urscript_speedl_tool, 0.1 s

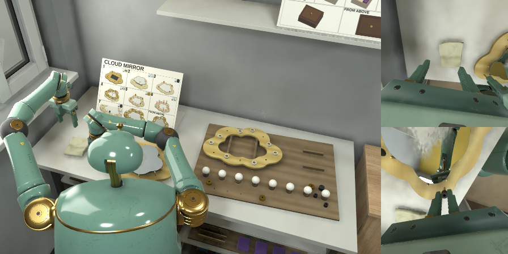R -351 1103 1088, 0 100 0, 28 0 -96, 15. L -518 1022 1226, 1 100 0, 92 0 -40, 70. Base. Camera 1163, 1 65 76, 100 -2 0

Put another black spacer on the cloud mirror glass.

speedl(in_tool([0.000, 0.001, 0.010, 0.00, 0.00, 0.00]), a=5) # right
rq_move(255) # right
speedl(in_tool([0.000, 0.000, 0.000, 0.00, 0.00, 0.00]), a=5) # left
rq_move(93) # left
set_base([0.000, 0.000, 0.00])
